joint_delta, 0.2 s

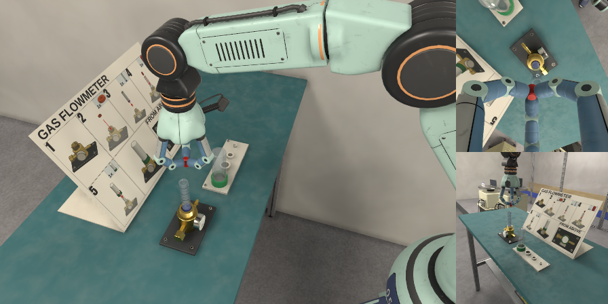R joints 21 23 74 4 74 -113, 510 -186 202, 0 0 -100, -3 100 0, 8, tips 0 -13 132, 10 6 132, -10 5 132. Torso joints 232. Camera 431 303 704, -1 -72 -69, -100 1 0

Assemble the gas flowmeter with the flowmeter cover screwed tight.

R485505507498487500492t500502499i496498498m504498498
